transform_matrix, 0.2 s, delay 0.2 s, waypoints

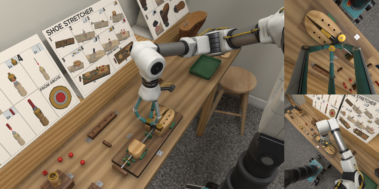R 424 -21 69, 0 0 -100, -11 99 0, 18, tips 0 -15 199, 14 9 199, -13 8 199. Base. Camera 125 551 835, 36 -62 -69, -87 -50 0
matrix: -0.993 -0.114 0.001 0.424 -0.114 0.993 0.004 -0.021 -0.001 0.004 -1.000 0.069; gripper: 0.018; thumb: 0.000 -0.015 0.199; index: 0.014 0.009 0.199; middle: -0.013 0.008 0.199
base: 0.000 0.000 0.000

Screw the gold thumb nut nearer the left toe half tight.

matrix: -0.953 -0.303 0.005 0.423 -0.303 0.953 -0.003 -0.021 -0.004 -0.004 -1.000 0.069; gripper: 0.016; thumb: 0.000 -0.016 0.199; index: 0.014 0.009 0.200
